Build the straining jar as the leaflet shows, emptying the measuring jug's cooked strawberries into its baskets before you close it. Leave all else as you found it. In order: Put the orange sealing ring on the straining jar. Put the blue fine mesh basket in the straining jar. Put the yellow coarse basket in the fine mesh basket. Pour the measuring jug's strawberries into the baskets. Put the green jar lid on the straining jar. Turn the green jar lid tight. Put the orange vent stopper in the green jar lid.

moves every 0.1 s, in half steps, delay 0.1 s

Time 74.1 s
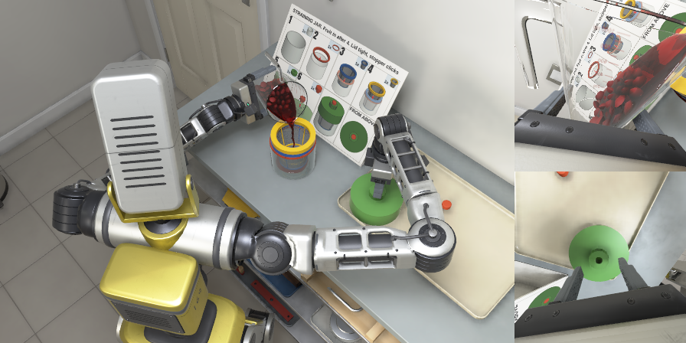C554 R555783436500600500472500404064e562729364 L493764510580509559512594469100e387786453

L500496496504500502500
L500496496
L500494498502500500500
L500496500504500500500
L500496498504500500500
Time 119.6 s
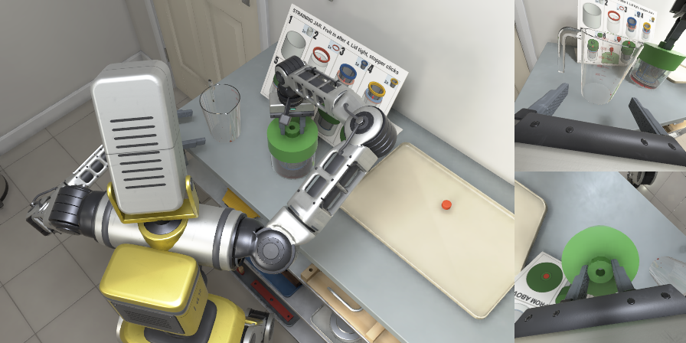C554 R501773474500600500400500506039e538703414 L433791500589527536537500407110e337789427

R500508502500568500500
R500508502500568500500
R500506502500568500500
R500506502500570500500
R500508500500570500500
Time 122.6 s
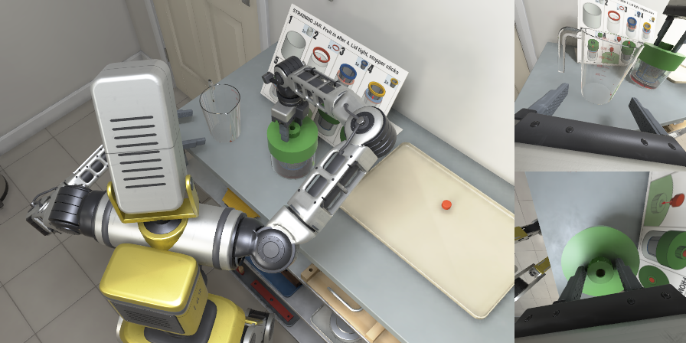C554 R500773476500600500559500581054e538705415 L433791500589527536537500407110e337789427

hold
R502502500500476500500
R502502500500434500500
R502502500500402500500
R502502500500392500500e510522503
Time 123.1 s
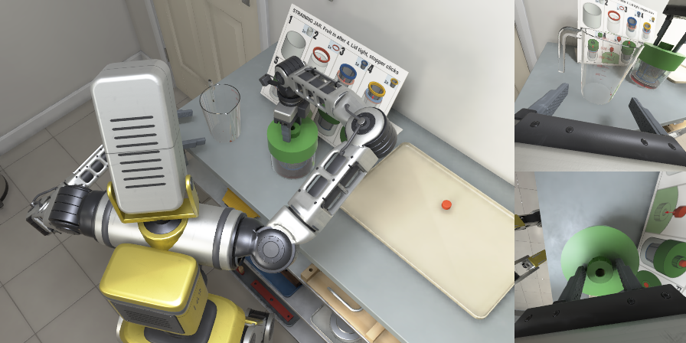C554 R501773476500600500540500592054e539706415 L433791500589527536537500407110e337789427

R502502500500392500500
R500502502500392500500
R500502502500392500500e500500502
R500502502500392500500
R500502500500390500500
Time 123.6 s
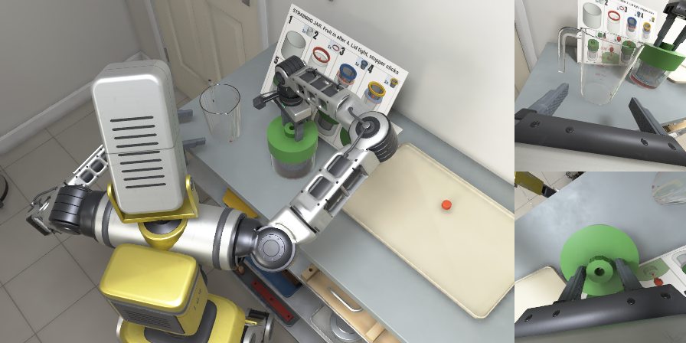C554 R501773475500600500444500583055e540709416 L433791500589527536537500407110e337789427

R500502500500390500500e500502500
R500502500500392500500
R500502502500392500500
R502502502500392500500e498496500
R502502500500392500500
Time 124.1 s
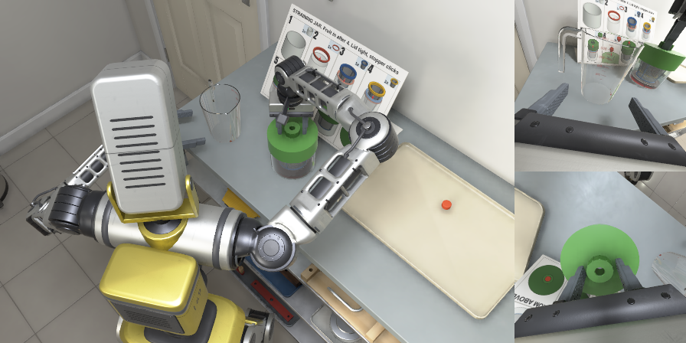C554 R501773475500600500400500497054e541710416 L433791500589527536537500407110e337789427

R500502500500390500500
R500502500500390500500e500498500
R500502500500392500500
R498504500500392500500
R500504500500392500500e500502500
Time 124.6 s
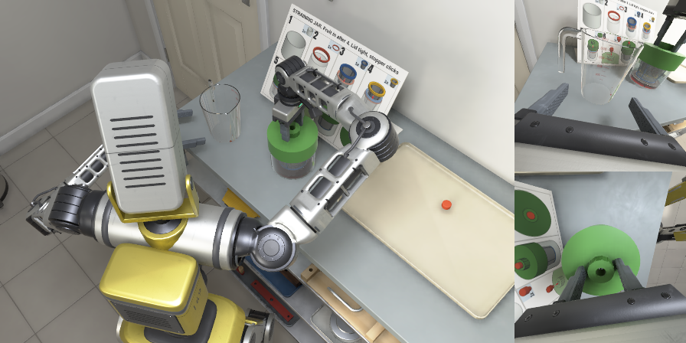C554 R502773475500600501449501414055e541709416 L433791500589527536537500407110e337789427

R500504500500390500500e496494500
R500504500500390500500
R500504500500392500500
R500504500500392500500e498496500
R500504500500390500500
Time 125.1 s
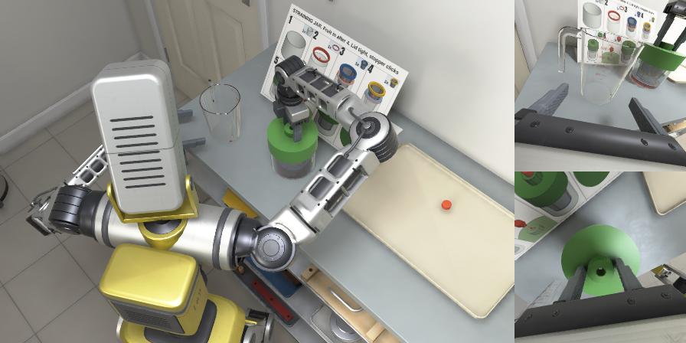C554 R502773476500600500545500411054e541710416 L433791500589527536537500407110e337789427

R500504500500390500500
R502504500500392500500e500500500
R502504500500416500500
R502504502500458500500
hold
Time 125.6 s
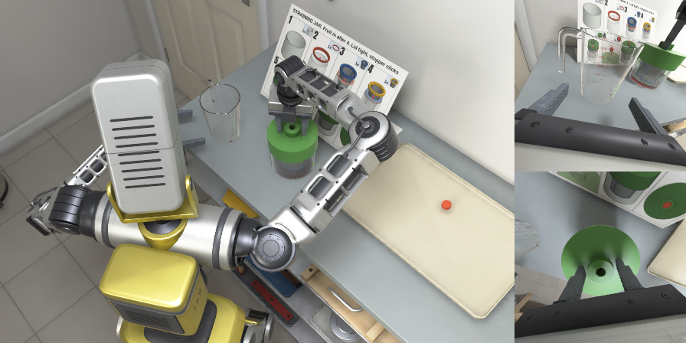C554 R501773476500600500599500484054e541709416 L433791500590527536537500407110e337789427

hold
R502500500
R502496500500500500465
hold
hold
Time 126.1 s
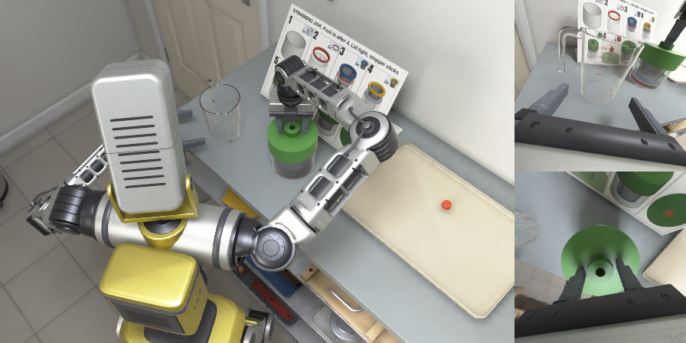C554 R501773476500600500599500490049e541709416 L433792500589527536537500407110e337789427

hold
hold
hold
hold
R500496500
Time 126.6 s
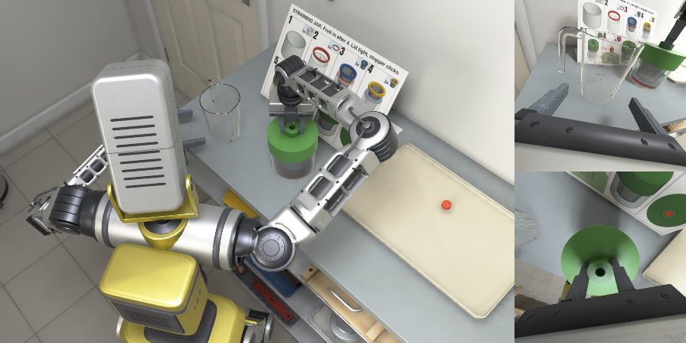C554 R501773476500600500599500490040e541709416 L433791500589527536537500407110e337789427

R500494500
hold
hold
hold
R500496500500514500500
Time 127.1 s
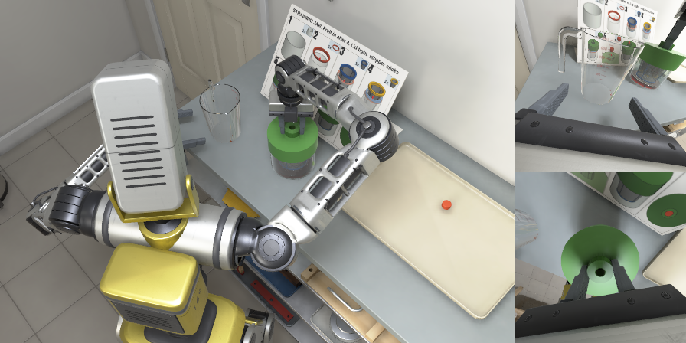C554 R501773476500600500599500490040e541709416 L433792501589527536537500407110e337789427

R500498500500542500500
R498502500500562500500
R498506500500568500500
R500508500500570500500
R500510500500570500500
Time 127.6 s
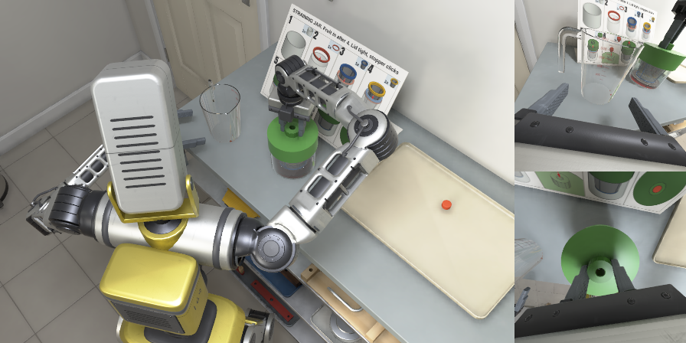C554 R502773476500600500588500452040e540707416 L433791500589527536537500407110e337789427

R500510500500570500500
R500510500500570500500
R500508500500570500500
R500508500500570500500
R500508500500570500500
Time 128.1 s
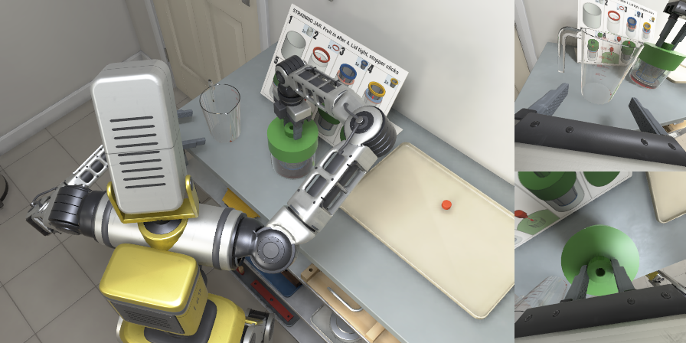C554 R502773476500600500535500406040e538703415 L433791500589527536537500407110e337789427

R500508500500570500500
R500508500500570500500
R500508500500570500500
R500508500500572500500
R500508500500572500500
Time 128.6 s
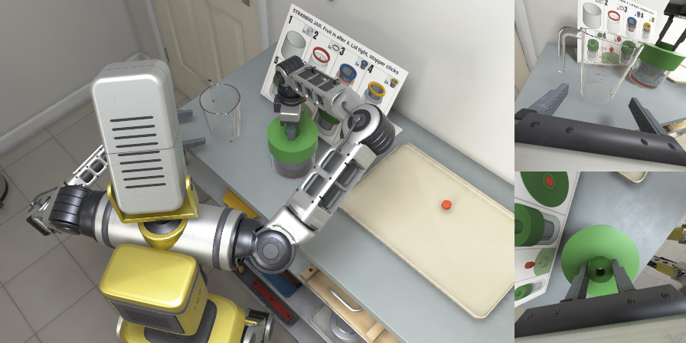C554 R502773475500600500477500403040e537702415 L433791500590527536537500407110e337789427

R500508500500570500500
R500508500500570500500
R500508500500570500500
R500508500500570500500
R500508500500570500500
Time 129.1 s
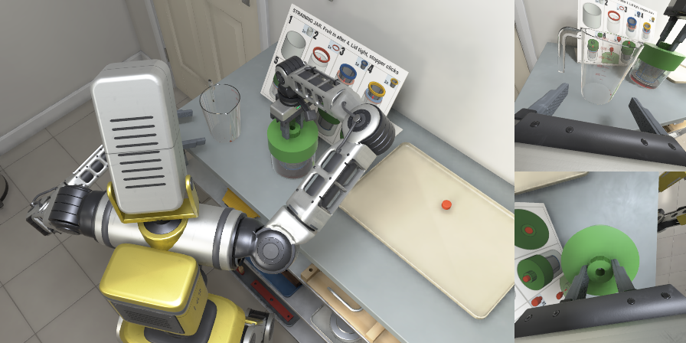C554 R502773475500600500422500437040e537702415 L433791500589527536537500407110e337789427

R500508500500570500500
R500508500500570500500
R500508500500570500500
R500508500500570500500
R500508500500570500500
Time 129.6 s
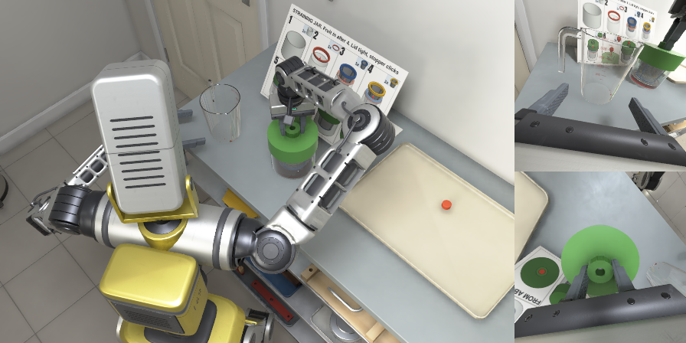C554 R501773475500600500400500498040e537702415 L433791500589527536537500407110e337789427

R500508500500570500500
R500508500500570500500
R500508500500570500500
R500508500500570500500
R500510500500570500500
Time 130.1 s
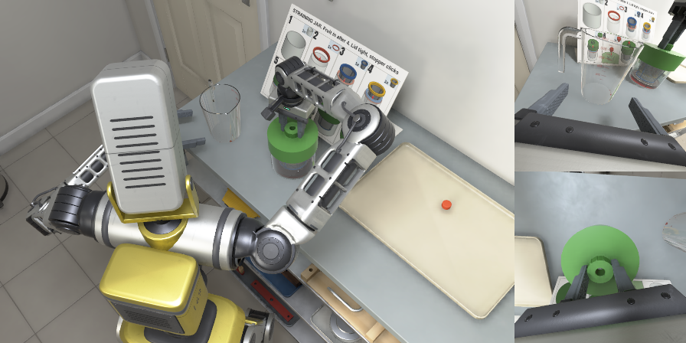C554 R501773475500600500419500559040e537702415 L433791500589527536537500407110e337789427

R500508500500570500500
R500508500500570500500
R500508500500570500500
R500508500500570500500
R500508500500570500500
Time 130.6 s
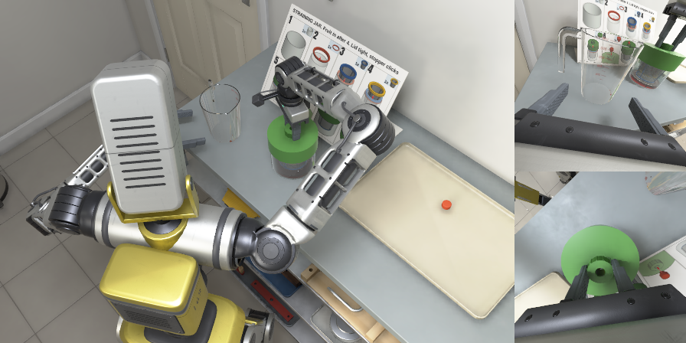C554 R501774475500600500472500596040e537702415 L433791500589527536537500407110e337789427

R500508500500570500500
R500508500500572500500
R500508500500572500500
R500508500500570500500
R500508500500556500500
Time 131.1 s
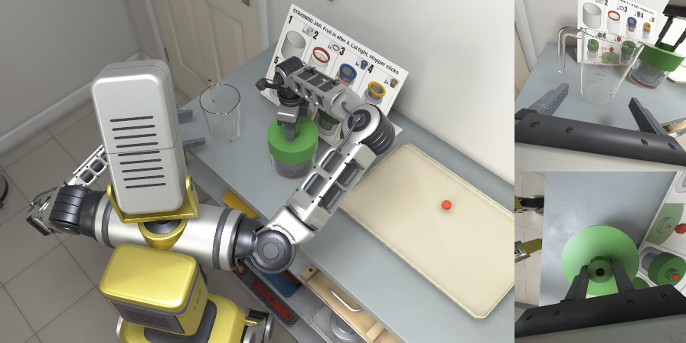C554 R501774476500600500536500593040e537703415 L433791500589527536537500407110e337789427

R500508500500530500500
hold
hold
R500502500500500500515e506508500
R500504500e510516501
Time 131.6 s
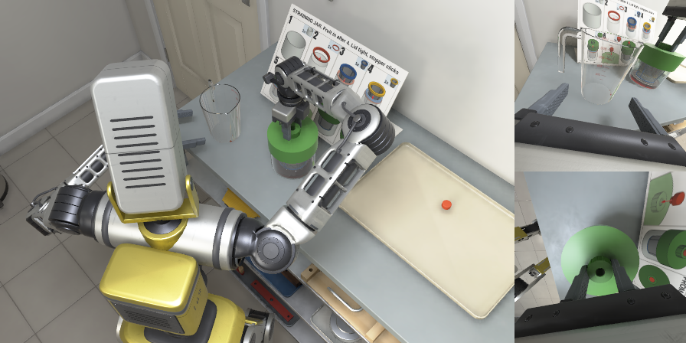C554 R501774476500600500559500580040e537703415 L433791500589527536537500407110e337789427

hold
R500504498
R500502498500498500500
R500498500500492500500
R500498500500454500500
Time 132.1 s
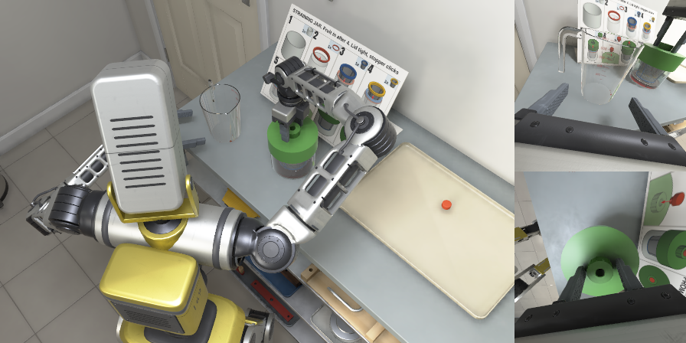C554 R501774476500600500559500581055e538705415 L433791500589527536537500407110e337789427

R500498500500414500500
R500498500500394500500e510520503
R500498500500390500500
R502500500500390500500
R500502500500390500500
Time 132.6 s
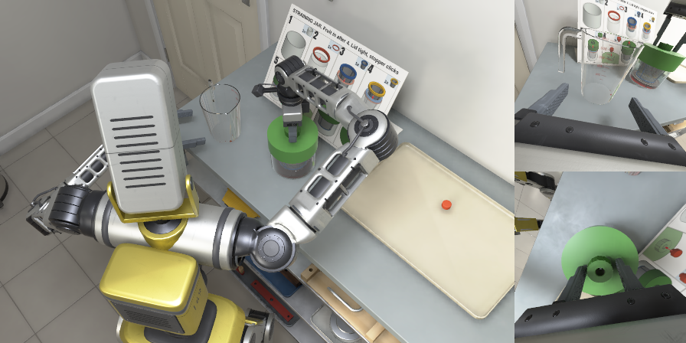C554 R501773476500600500490500600055e540708416 L433791500589527536537500407110e337789427

R500502500500390500500e500502500
R500500500500390500500
R500500500500390500500
R500500500500392500500e498498502
R500500500500392500500
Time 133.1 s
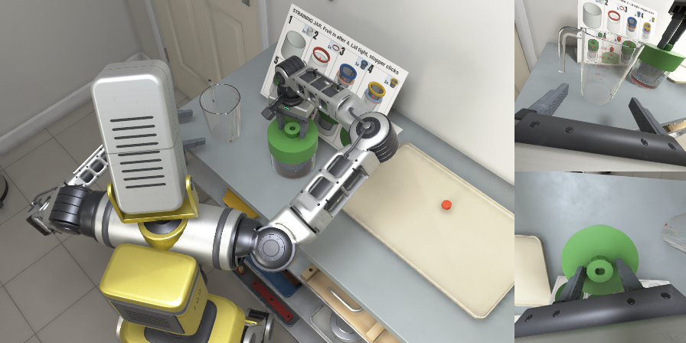C554 R501773475500600500410500543055e541710416 L433791500589527536537500407110e337789427

R498498500500390500500
R500500500500390500500e498496500
R500502500500390500500
R498500500500390500500
R500502500500390500500e498496500
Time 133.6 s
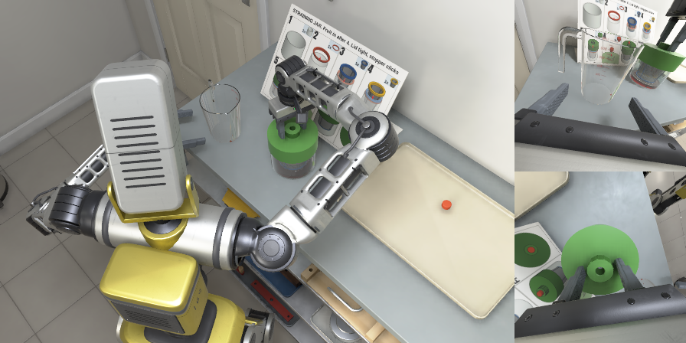C554 R502773475500600500416500446055e541709416 L433791500589527536537500407110e337789427

R500500500500392500500
R500498500502390500500
R502500500500390500500e500500500
R502502500500390500500
R498500500500390500500
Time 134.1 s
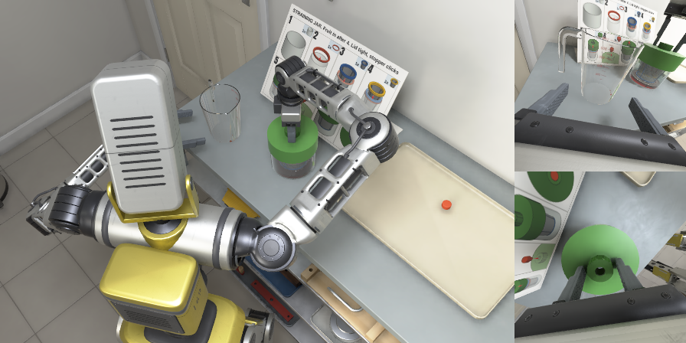C554 R502773475500600500501500400055e541709416 L433791500589527536537500407110e337789427

R500500500500390500500e498496500
R500500500500392500500
R500498500502398500500
R500500500502436500500
R500500500500476500500
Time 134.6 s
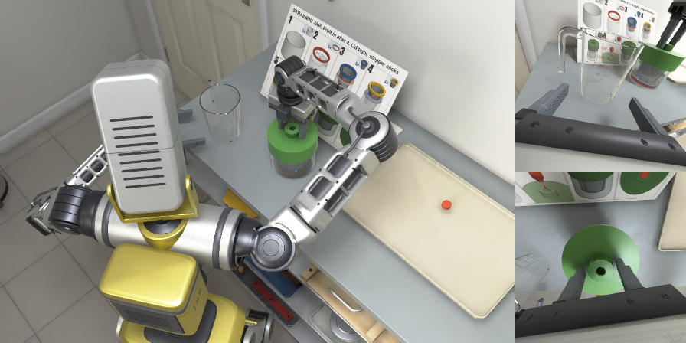C554 R501773476500600500585500447055e541710416 L433791500589527536537500407110e337789427

hold
hold
hold
hold
R500502500
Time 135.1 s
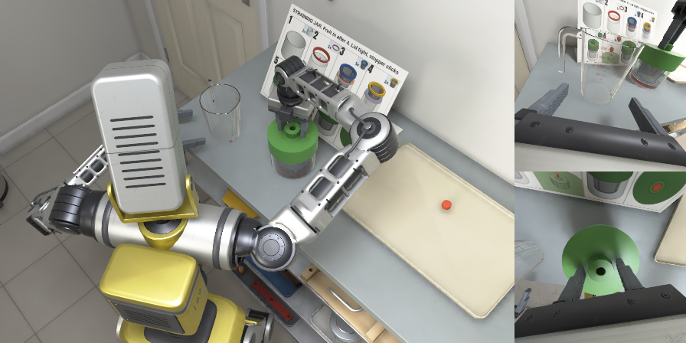C554 R501773476500600500590501456055e541710416 L433791500589527536537500407110e337789427

hold
hold
R500502500
hold
hold
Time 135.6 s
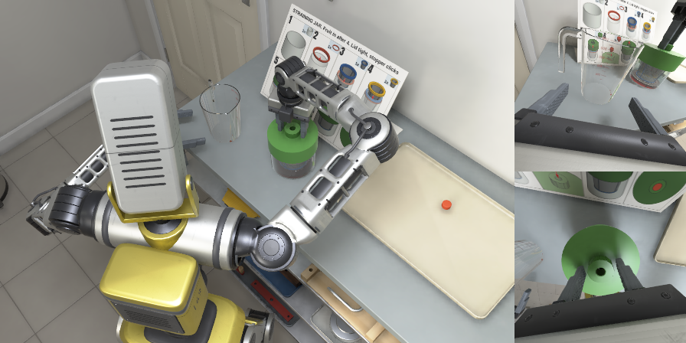C554 R501774476500600500590501456055e541710416 L433791500589527536537500407110e337789427

R500500500500500500465
hold
hold
hold
hold
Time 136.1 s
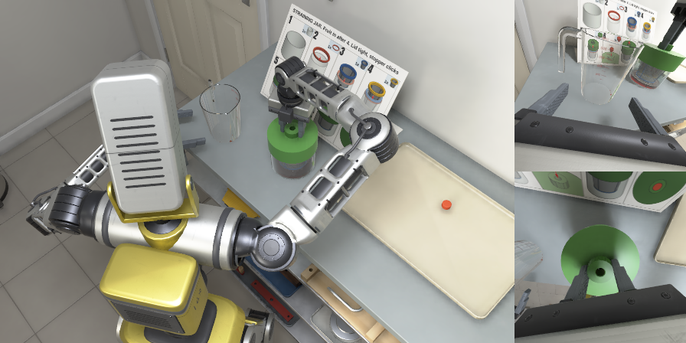C554 R502774476500600500590500456041e541710416 L433791500589527536537500407110e337789427

hold
hold
R500502500500508500500
R500506500500526500500
R500512500500540500500
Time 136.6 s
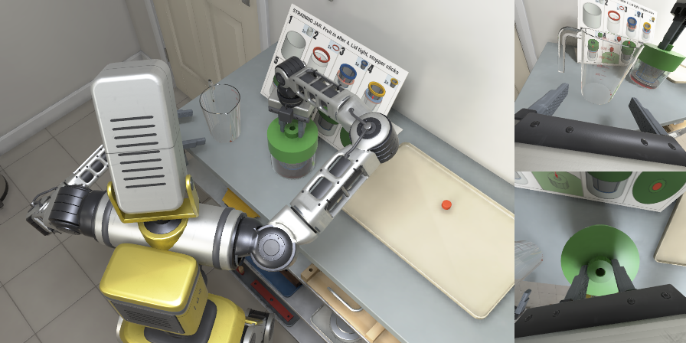C554 R502774476500600500589500454041e541710416 L433791500589527536537500407110e337789427

R500516500500546500500
R500518500500548500500
R500520500500548500500
R500522500500548500500
R500520500500548500500
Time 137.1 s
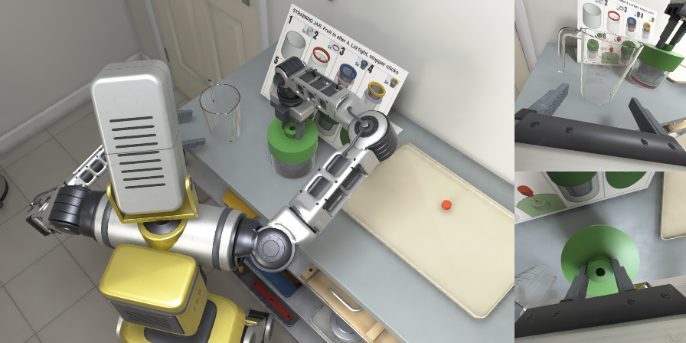C554 R502774476500600500560500420041e540708416 L433791500590526536537500407110e337789427

R500520500500548500500
R500522500500548500500
R500520500500548500500
R500520500500548500500
R500520500500548500500
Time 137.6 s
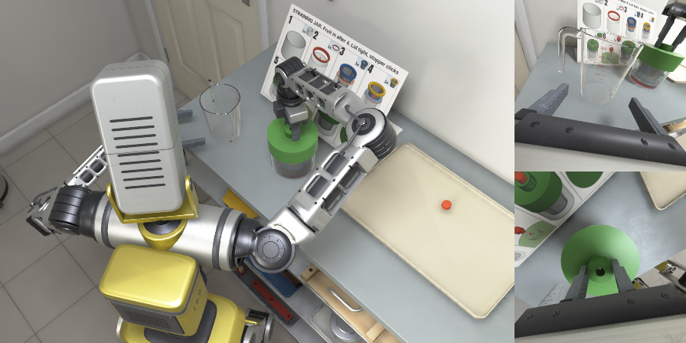C554 R502774476500600500525500403041e539706416 L433791500590526536537500407110e337789427

R500522500500548500500
R500522500500548500500
R500520500500548500500
R500520500500548500500
R500520500500546500500
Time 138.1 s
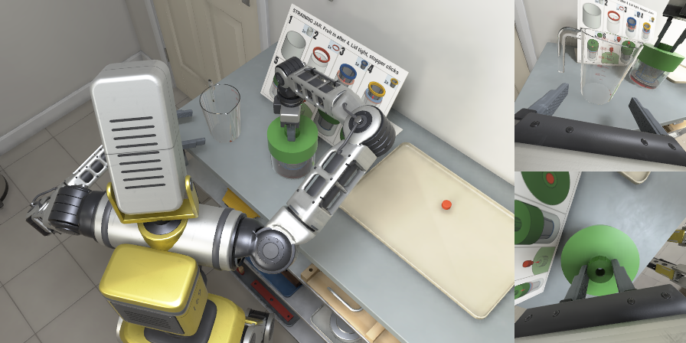C554 R502774475500600500482500402041e538704415 L433791500590526536537500407110e337789427

R500522500500546500500
R500520500500548500500
R500520500500548500500
R500520500500548500500
R500522500500548500500
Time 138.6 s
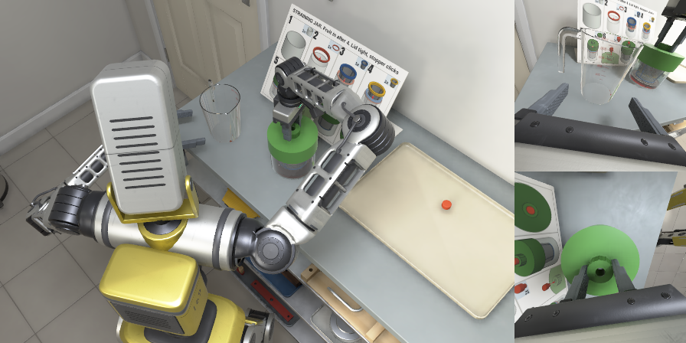C554 R502774475500600500442500418041e537703415 L433791500590526536537500407110e337789427

R500520500500550500500
R500520500500546500500
R502502502500486500500
hold
hold
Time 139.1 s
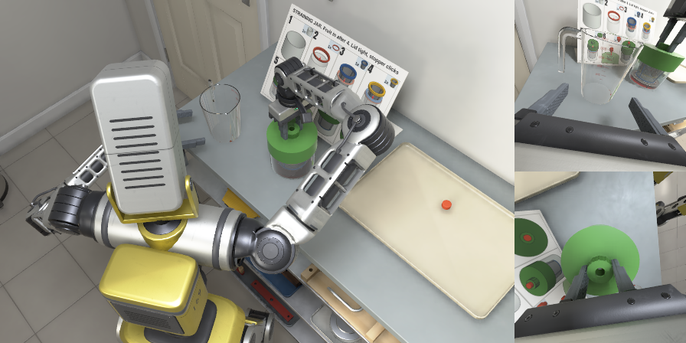C554 R501774475500600500424500435041e537703415 L433791500589526536537500407110e337789427

hold
hold
hold
hold
hold
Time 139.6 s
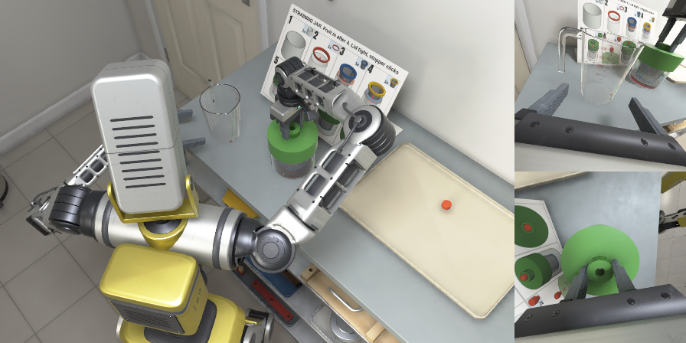C554 R502774475500600500428501431041e538704415 L433791500589527536537500407110e337789427

hold
hold
hold
hold
hold
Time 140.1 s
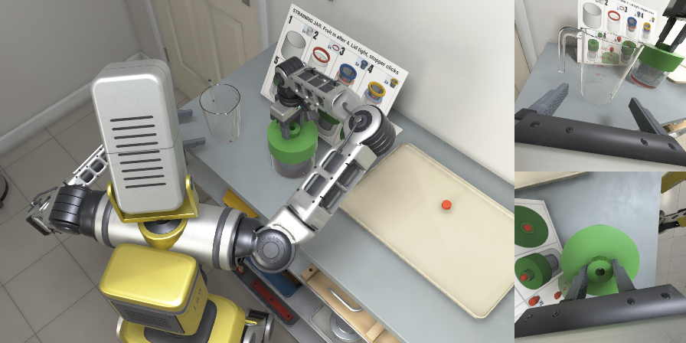C554 R502774475500600500428501431041e538704415 L433791500589527536537500407110e337789427

hold
R500504500
R500510500
R500516500
R500522500
